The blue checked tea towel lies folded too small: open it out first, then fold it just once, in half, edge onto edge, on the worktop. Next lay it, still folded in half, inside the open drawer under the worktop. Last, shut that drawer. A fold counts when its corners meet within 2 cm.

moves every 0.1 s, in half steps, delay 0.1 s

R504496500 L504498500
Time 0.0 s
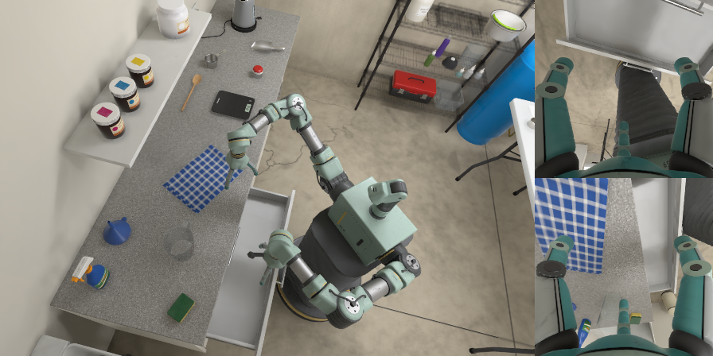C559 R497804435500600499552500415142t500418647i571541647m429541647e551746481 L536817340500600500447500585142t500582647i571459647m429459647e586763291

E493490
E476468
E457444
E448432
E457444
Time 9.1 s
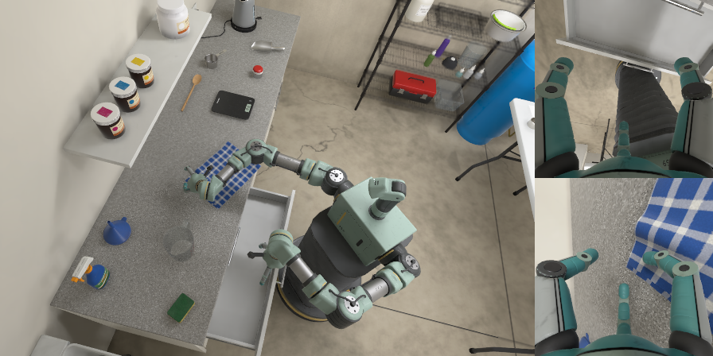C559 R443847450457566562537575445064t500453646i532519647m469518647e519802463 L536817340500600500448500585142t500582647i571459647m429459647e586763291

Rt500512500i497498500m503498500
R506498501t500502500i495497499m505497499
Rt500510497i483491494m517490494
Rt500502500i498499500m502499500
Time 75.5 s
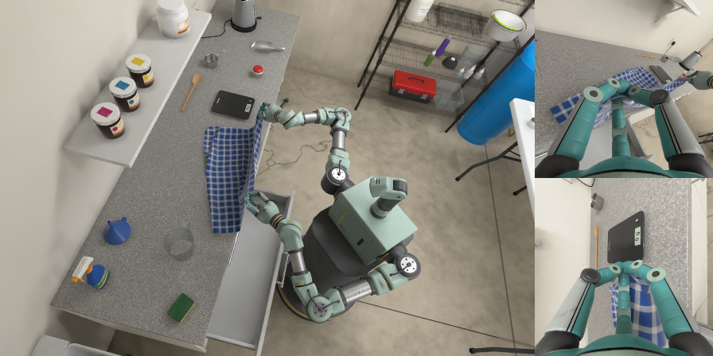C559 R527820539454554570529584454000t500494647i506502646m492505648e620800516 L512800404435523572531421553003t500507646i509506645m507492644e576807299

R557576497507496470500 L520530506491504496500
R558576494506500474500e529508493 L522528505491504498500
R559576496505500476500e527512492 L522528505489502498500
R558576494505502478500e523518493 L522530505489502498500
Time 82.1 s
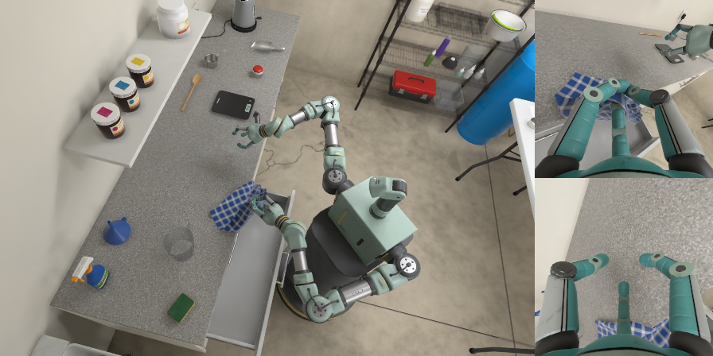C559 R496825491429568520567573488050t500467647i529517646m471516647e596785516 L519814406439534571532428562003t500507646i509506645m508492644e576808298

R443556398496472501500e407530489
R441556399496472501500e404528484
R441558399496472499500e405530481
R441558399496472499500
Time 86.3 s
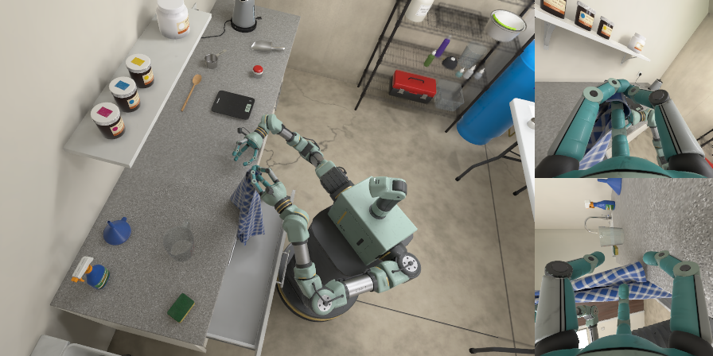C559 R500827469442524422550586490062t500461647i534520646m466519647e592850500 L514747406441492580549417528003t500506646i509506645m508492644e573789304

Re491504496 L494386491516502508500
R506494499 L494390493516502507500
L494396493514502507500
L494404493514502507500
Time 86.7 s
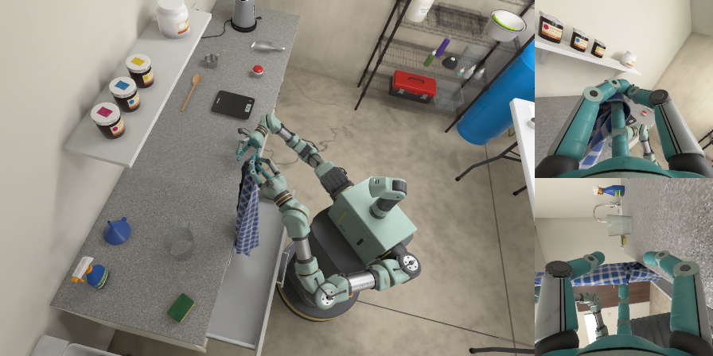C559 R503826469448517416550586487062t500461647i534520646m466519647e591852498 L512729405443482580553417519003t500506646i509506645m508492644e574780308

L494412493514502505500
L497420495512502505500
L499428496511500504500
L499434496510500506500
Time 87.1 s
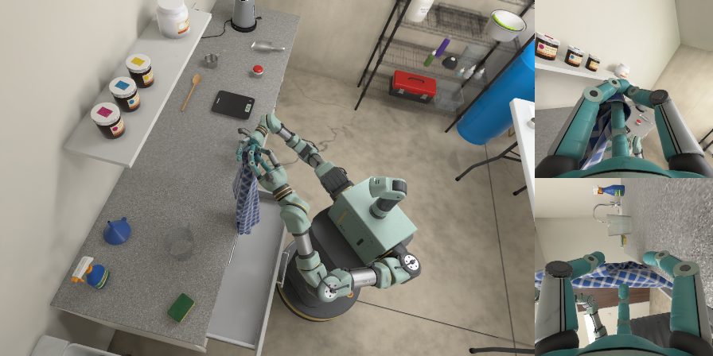C559 R503826469448517416550586487062t500461647i534520646m466519647e591852498 L510713404444475579555418512003t500506646i509506645m508492644e574772312

L499442496509500504500
L499448496507500504500
L501452496507500503500
L501456496507500504500
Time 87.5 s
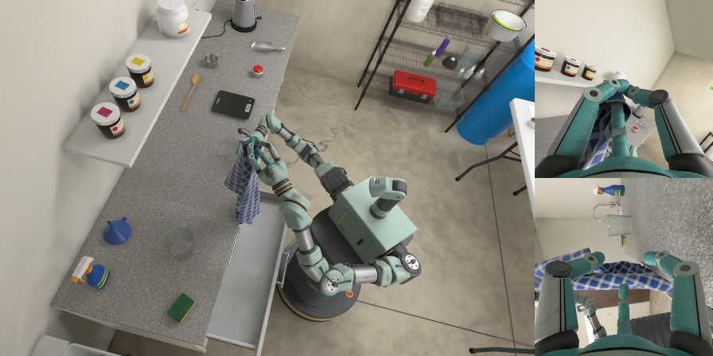C559 R503826469448517416550586487062t500461647i534520646m466519647e591852498 L509703404445470578557418508003t500506646i509506645m509492644e575767316

L501460496
L501464498505502503500
L501466498505500503500e505480519
L501468498505500503500e506478515
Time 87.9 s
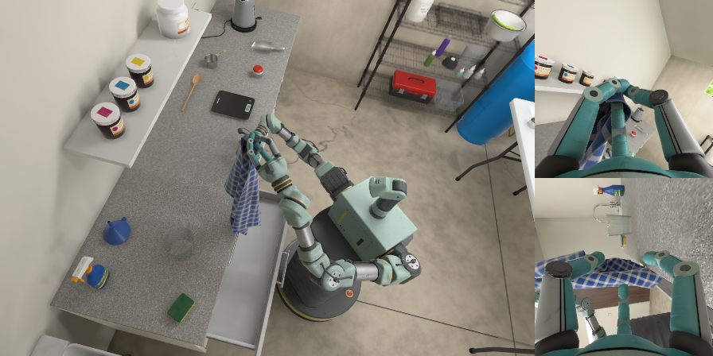C559 R503826469448517416550586487062t500461647i534520646m466519647e591852498 L509697403446466577558419506003t500506646i509506645m509492644e575764319

L503468497505500503500
L503468497504500501500
L503474497504500501500
L504482499
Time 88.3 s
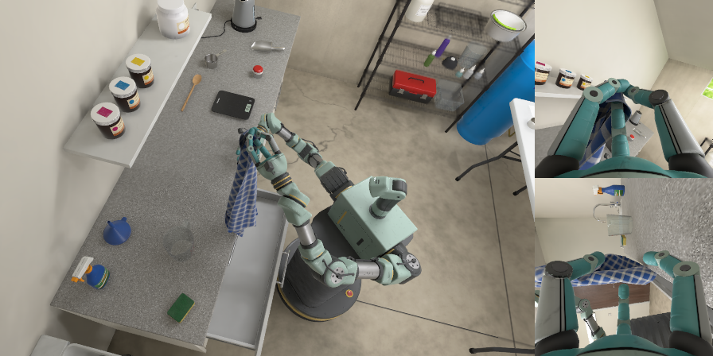C559 R503826469448517416550586487062t500461647i534520646m466519647e591851498 L508692403447464576559420503003t500506646i509506645m509492644e577761321

hold
hold
hold
hold
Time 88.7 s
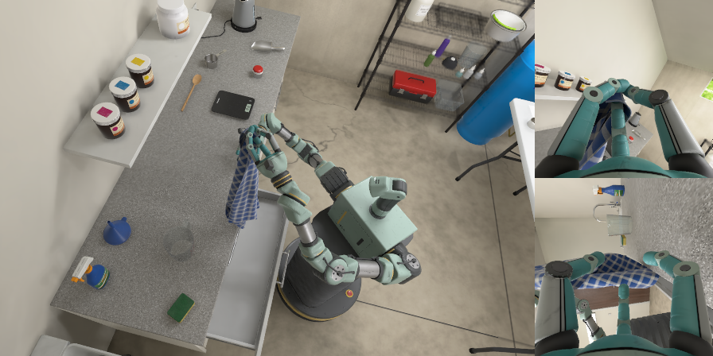C559 R503826469448517416550586487062t500461647i534520646m466519647e591852498 L508690403447463576560420503003t500506646i509506645m509492644e577760322

hold
R504498499
R506498499500500498500
hold
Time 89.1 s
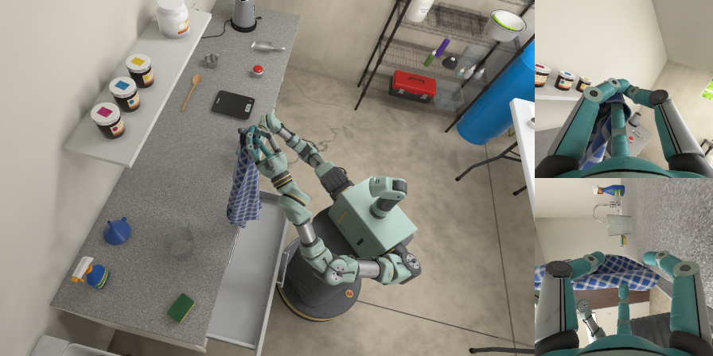C559 R503826469448517416550586487062t500461647i534520646m466519647e591852498 L508690403447463576560420503003t500506646i509506645m509492644e577760322

hold
hold
hold
hold
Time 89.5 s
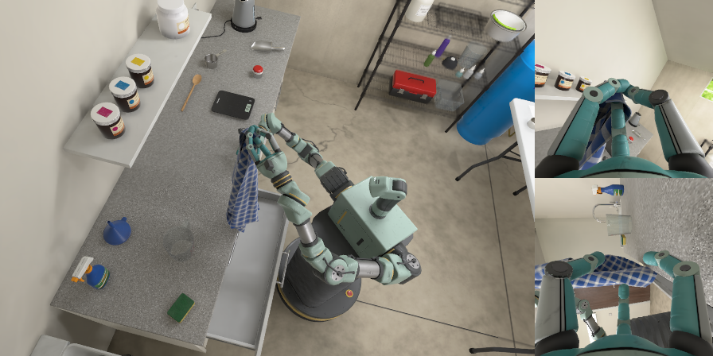C559 R503826469448517416550585487062t500461647i534520646m466519647e591851498 L508690403447463576560420503003t500506646i509506645m509492644e577760322

hold
hold
hold
hold
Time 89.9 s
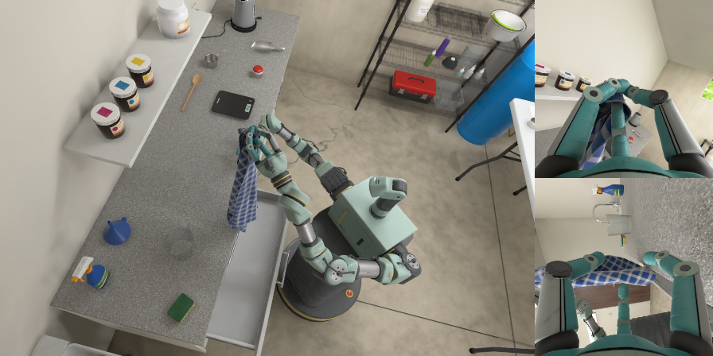C559 R503826469448517416551585487062t500461647i534520646m466519647e591851498 L508690403447463576560420503003t500506646i509506645m509492644e577760322

hold
hold
hold
hold
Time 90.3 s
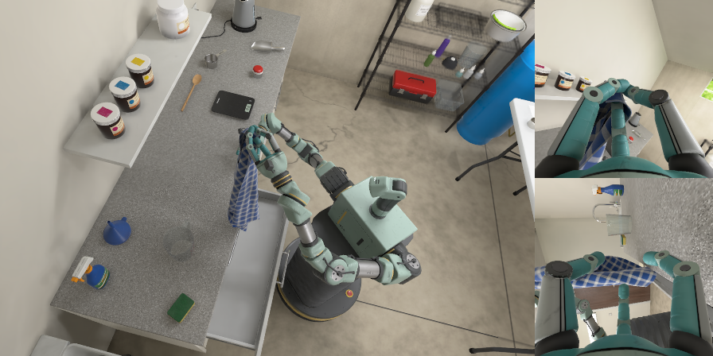C559 R503826469448517416551585487062t500461647i534520646m466519647e591851498 L508690403447463576560420503003t500506646i509506645m509492644e577760322

hold
hold
hold
hold
hold
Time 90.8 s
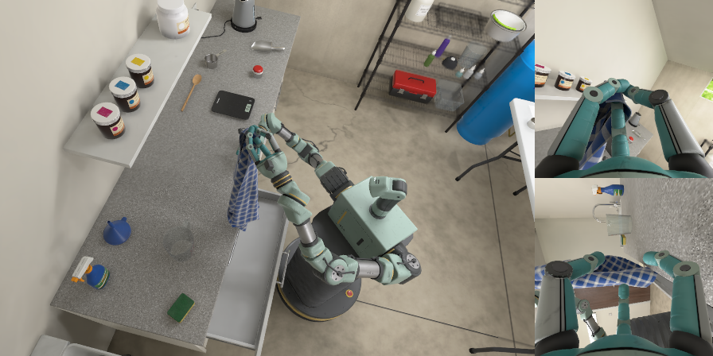C559 R503826469448517416551585487062t500461647i534520646m466519647e591851498 L508690403447463576560420503003t500506646i509506645m509492644e577760322

hold
hold
hold
hold
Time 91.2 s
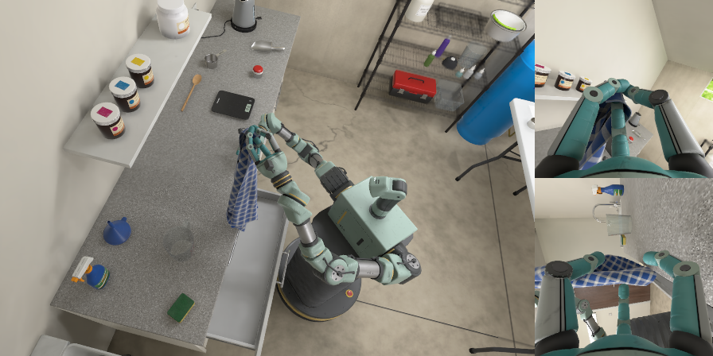C559 R503826469448517416551585487062t500461647i534520646m466519647e591851498 L508690403447463576560420503003t500506646i509506645m509492644e577760322

hold
hold
hold
hold
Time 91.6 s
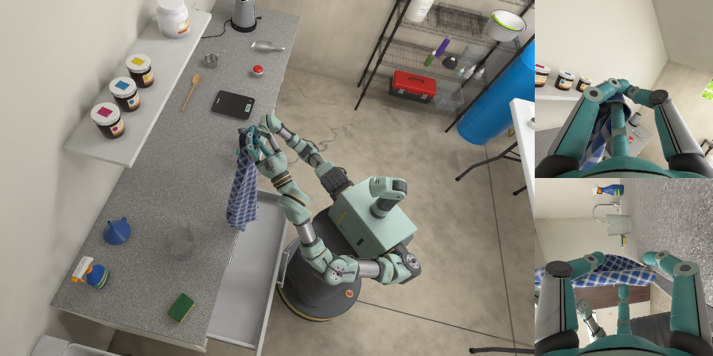C559 R503826469448517416551585487062t500461647i534520646m466519647e591851498 L508690403447463576560420503003t500506646i509506645m509492644e577760322

hold
hold
hold
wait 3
R505482497486506477500t500502500i498499500m503499500
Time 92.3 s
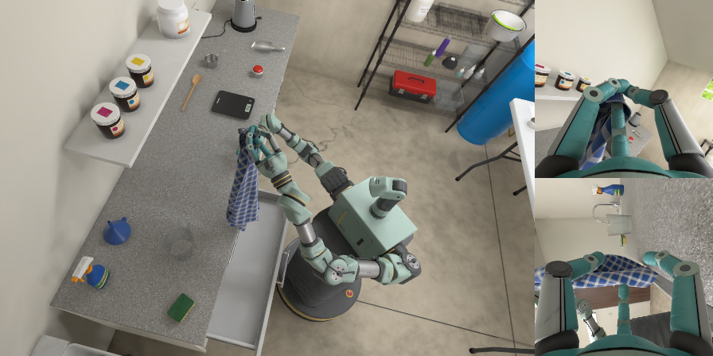C559 R503826469448517416551585487062t500461647i534520646m466519647e591851498 L508690403447463576560420503003t500506646i509506645m509492644e577760322

R509468494470510452500t500507499i491495498m509495498
R513454493459516432500t500502500i497498500m503498500
R517452492456516426500i500500501m499500500
R517450492455518424500i503502501m496502501
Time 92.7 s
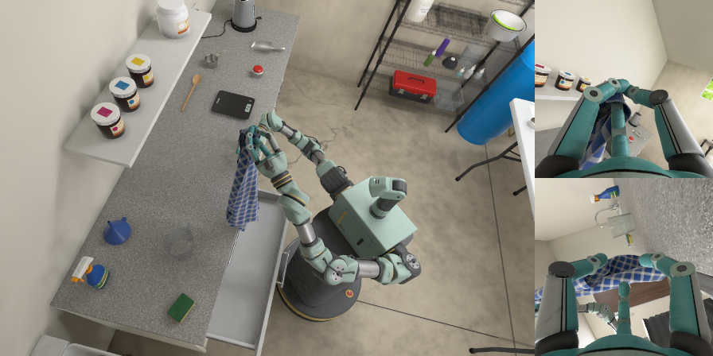C559 R504822468448518416569566471052t500465646i529517646m471517646e594847502 L508690403447463576560420503003t500506646i509506645m509492644e577760322

R514452490455516424500
R514452490455518424500 L506498499
R512452491455518424500e519436530
R514452490453518425500e521434528
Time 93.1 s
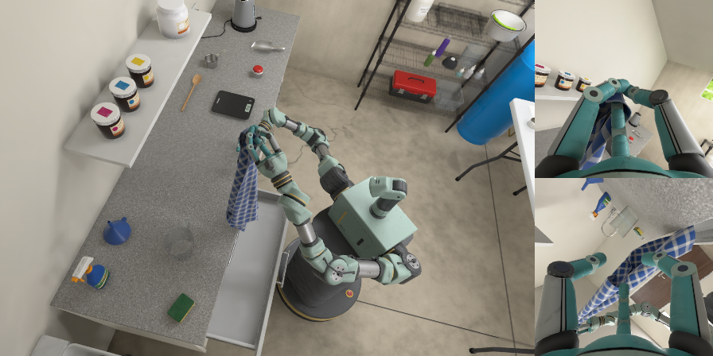C559 R506814467448520417585521452057t500463646i532519647m468518647e599835509 L508690403447463576560420502003t500506646i509506645m509492644e577760322

R515450492453518425500e519428526
R514452490453516425500e513436522
R516450490455516424500e506448515
R517452486455518424500e500462510
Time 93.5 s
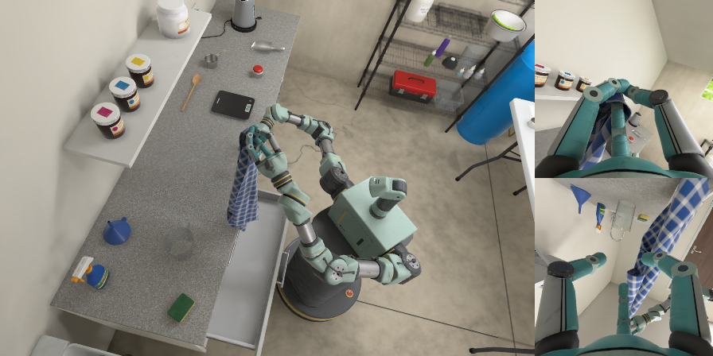C559 R508807466448520417578470444057t500463646i532519647m468518647e603823514 L508690403447463576560420503003t500506646i509506645m509492644e577760322

R519450483457520424500e500468508
R520450481457520424500e502468508
R520448481457520424500e502466508
R522448480457520424500e497466507
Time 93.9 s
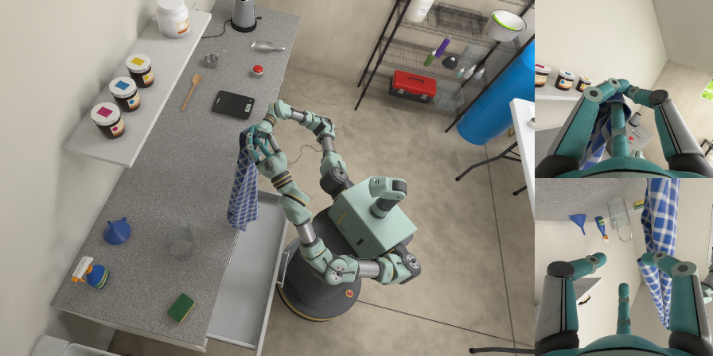C559 R511799463449523417549428450057t500463646i532519647m468518647e604817515 L508690403447463576560420502003t500506646i509506645m509492644e577760322

R522450478457520422500e497464507
R522450478457520422500e495468505
R522450478457520422500e495464505
R522448480457520424500e497464505
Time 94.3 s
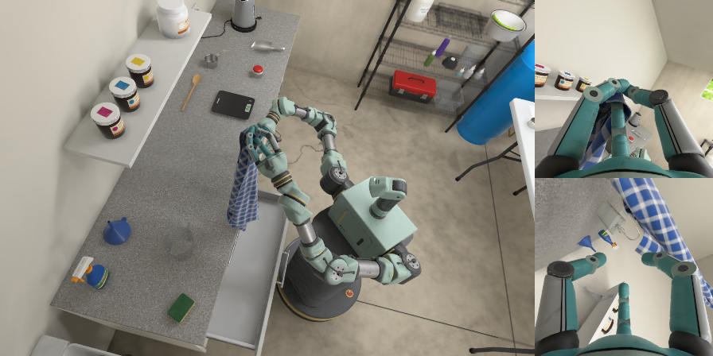C559 R514791460450525417505405468057t500463646i532519647m468518647e605811516 L508690403447463576560420503003t500506646i509506645m509492644e577760322

R522448480457520424500e491470504
R522448478457520424500e486474503
R520452481460518427500e482478502
R515466486471514447500e488480501
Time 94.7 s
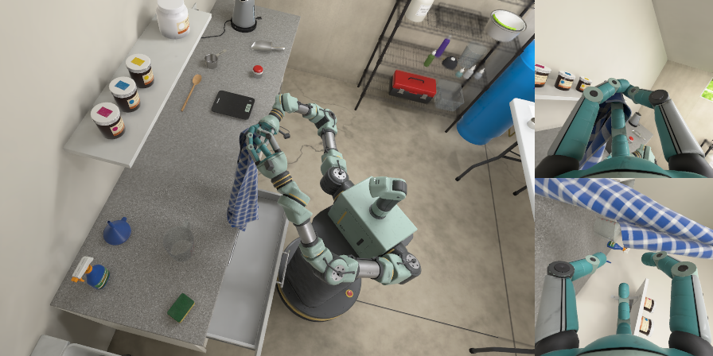C559 R517783456451527417461408493057t500463646i532519647m468518647e604806517 L508690403447463576560420503003t500506646i509506645m509492644e577760322

R510480491
R505492497
hold
hold
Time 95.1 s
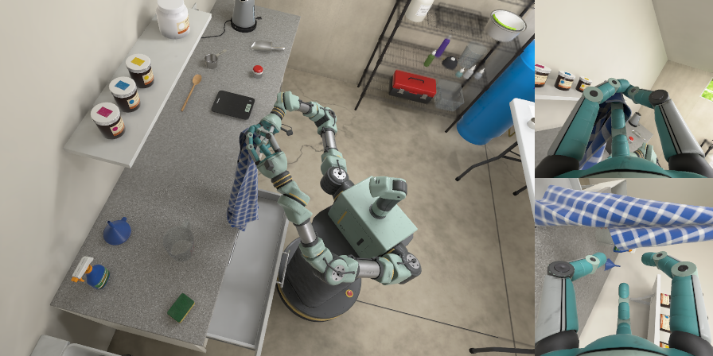C559 R518780455452528416445417504057t500463646i532519647m468518647e603803517 L508690403447463576559420503003t500506646i509506645m509492644e577760322

hold
R513524501505496505500t500502500i498499500m502499500
R521552503510492508500t500503499i496497499m505497499 L508494500
R532580505515488513500t500501500i499499500m501499500 L510492500
R534590506518486514500 L513490503
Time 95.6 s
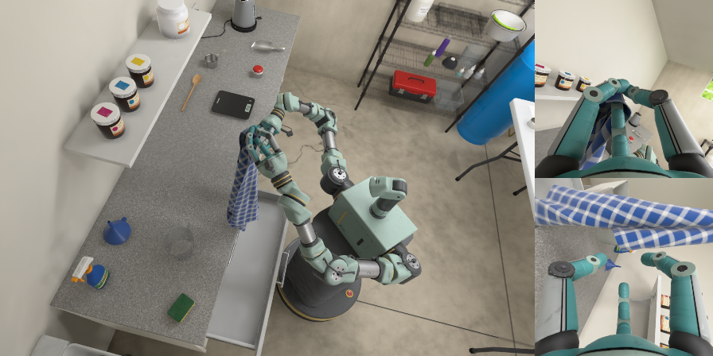C559 R519784455453528416447416501054t500465646i530518646m470517646e605805517 L508690402447463576559420502003t500506646i509506645m509492644e577760322

R536594504518486516500 L513488503
R535594502518486516500 L515486505
R534596498516486517500e531564484 L515482505502502501500
R535596494516484517500e526568481 L518480506
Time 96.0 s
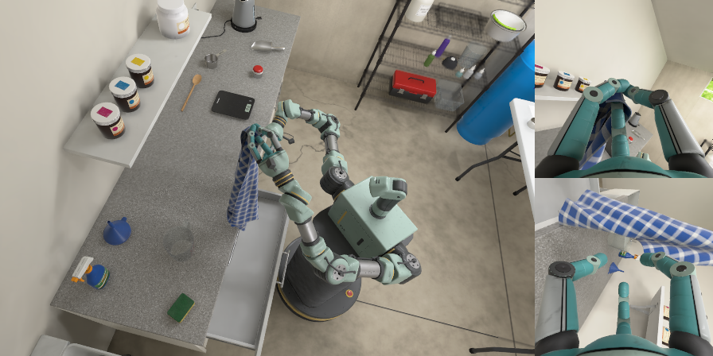C559 R524799456457533416455412489054t500465646i530517646m470517647e611814515 L509688403447463576560420503003t500506646i509506645m509492644e577758322

R536596485512482518500 L520478506
R534594480511482520500 L522476507
R534592471507482521500 L525472509
R533590464505480521500 L529468510
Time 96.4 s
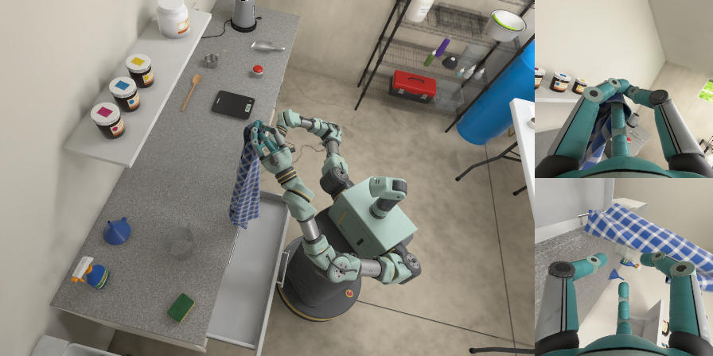C559 R530816455461535414466409478054t500465646i530517646m470517647e616826512 L511685404448462576560420501003t500506646i509506645m509492644e578756323

R533588457505480521500e515582459 L531466509502500501500
R530586454503480522500 L531464511
R528580452501482520500e516560465 L531464511
R525574451498482517500e523516486 L531464511502502501500
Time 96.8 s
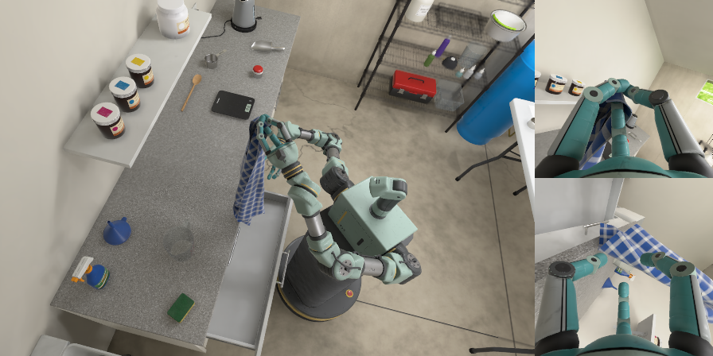C559 R535831448467532411480406473054t500465646i530517646m470517647e619840505 L515680406448461576560420501003t500506646i509506645m509492644e580752324

R522562452497486513500e521490501 L532466513
R518550453496490509500e514484505 L529466512
R512538454494492508500e504496501 L527468510
R508528457493494506500e498504499 L525472509
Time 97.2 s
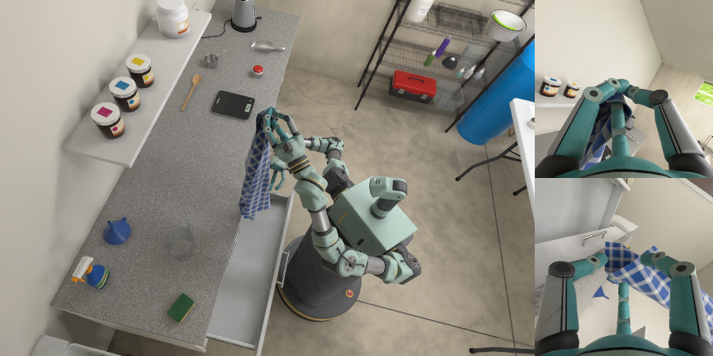C559 R538843440472528408491404474054t500465646i530517646m470517647e623842503 L520675408448461576561420500003t500506646i509506645m509492644e583748326

R505516470495496503500e496504499 L522476507
L520478508500500502500
R503500495 L518480506
L518482506
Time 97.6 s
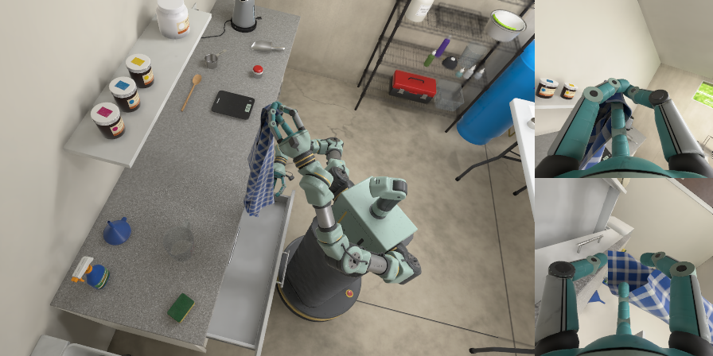C559 R539847434474524406494403477054t500465646i530517646m470517647e623842503 L523671410449460576561420500003t500506646i509506645m509492644e585745328

L515486505
L513488501
L510490500502500501500e507490503
L508492500e508490500
